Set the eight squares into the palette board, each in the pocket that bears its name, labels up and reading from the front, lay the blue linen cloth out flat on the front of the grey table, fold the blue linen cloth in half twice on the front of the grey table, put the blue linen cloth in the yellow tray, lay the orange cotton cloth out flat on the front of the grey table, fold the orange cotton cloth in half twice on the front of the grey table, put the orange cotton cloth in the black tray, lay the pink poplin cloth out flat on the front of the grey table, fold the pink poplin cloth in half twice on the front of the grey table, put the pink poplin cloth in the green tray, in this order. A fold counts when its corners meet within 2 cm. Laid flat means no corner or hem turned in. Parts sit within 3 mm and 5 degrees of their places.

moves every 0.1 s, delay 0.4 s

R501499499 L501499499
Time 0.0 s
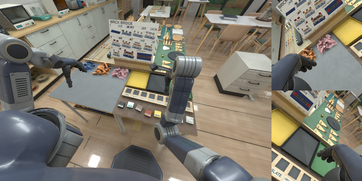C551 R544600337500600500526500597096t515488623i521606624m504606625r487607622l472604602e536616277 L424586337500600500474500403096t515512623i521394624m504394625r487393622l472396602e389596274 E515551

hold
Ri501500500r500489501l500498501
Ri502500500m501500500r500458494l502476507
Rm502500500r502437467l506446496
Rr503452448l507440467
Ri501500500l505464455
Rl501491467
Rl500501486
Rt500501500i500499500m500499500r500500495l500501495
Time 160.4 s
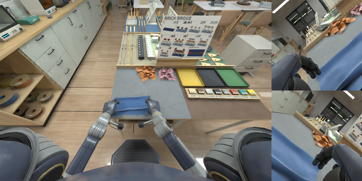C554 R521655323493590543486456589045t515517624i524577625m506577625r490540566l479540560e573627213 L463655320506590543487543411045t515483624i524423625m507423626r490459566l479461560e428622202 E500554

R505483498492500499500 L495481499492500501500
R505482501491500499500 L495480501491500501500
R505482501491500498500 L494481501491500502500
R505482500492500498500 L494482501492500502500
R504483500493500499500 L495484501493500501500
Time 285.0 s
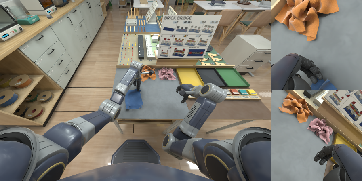C555 R575630328499600500500500600070t515504624i524589625m506589625r490540566l479539560e547631256 L505652361497590456496456410020t515470624i524435625m507436625r490460566l479461559e467608292 E500554

L499479489512503499500
L499481484511503500500
L499487478508503500500
L500493474505503499500
L500497472504503499500
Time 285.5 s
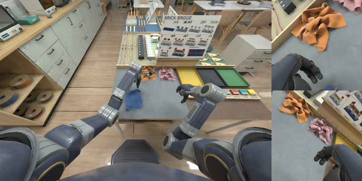C555 R576630328499600500500500600070t515504624i524589625m506589625r490540566l479539560e547631256 L504645364498597477492477403020t515470624i524435625m507436625r490460566l479461559e464613288 E500554

L500498472503503499500
L501499472503502500500
L502499472503502500500
L502499472502502500500
L501500472502502500500
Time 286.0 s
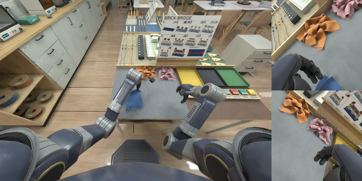C555 R576630328499600500500500600070t515504624i524589625m506589625r490540566l479539560e547631256 L504640352499600491487490401020t515470624i524435625m507436625r490460566l479461559e460622277 E500554

L500500472503503499500
L499500472503503499500
L499500476502502500500
L499499482502501500500
L499499490
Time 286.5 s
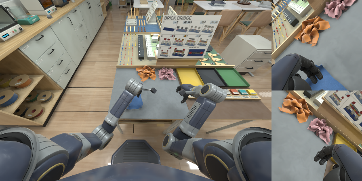C555 R576630328499600500500500600070t515504624i524589625m506589625r490540566l479539560e547631256 L505640337499600496483496402020t515470624i524435625m507436625r490460566l479461559e456628266 E500554

hold
L500500499
hold
hold
hold
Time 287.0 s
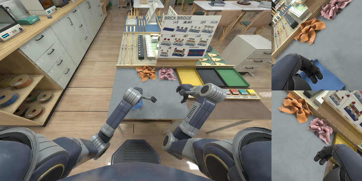C555 R576630328499600500500500600070t515504624i524589625m506589625r490540566l479539560e547631256 L505640328500600500480500402020t515470624i524435625m507436625r490460566l479461559e453631257 E500554

L498502504t500496501i500505500m500505500
L498505509500499500500
L497507512500498500500t500496500i500506500m500505500
L497508514500497500500t500496500
L497508514t500494498i499503499m499503499l500499499
L496508514501498500500t500497500i500502500m500502500l500499500
L496508514501497500500t500498499i500502499m500502499
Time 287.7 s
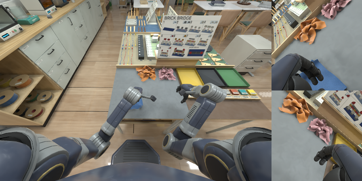C555 R576630328499600500500500600070t515504624i524589625m506589625r490540566l479539560e547631256 L505642331499600500481499402012t515467625i524440626m507440625r490460566l479461559e453631257 E500554

L496508514t500495498i499503499m500503499r500500498l500500498
L496508514500498499500t500499500i500501500m500501500r501500500l500501500
L496508514500497499500t500497500i500501500m500502500r500500499l500500499
L497507513t500496499i500502499m500502499r500500497l501500497
L498506514501498500500t500502501i500499501m500499501r500500501l500500501
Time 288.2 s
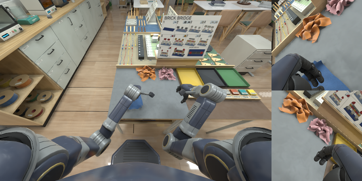C555 R576630328499600500500500600070t515504624i524589625m506589625r490540566l479539560e547631256 L503646339499600500486500401002t515462624i524444625m506444625r490460566l479460559e453630260 E500554

L498505515i500498501m500498501l500500502
L499503516r500500502l500500502
L500501516500500500500r500500501l500500501
L500501516
L499502516
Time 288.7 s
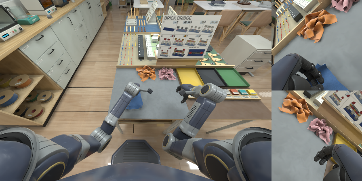C555 R576630328499600500500500600070t515504624i524589625m506589625r490540566l479539560e547631256 L502651347500600500490500401000t515459624i524445625m506445625r490460564l479461558e454629263 E500554

L499505514
L500506511
L500507507
L500504503
hold
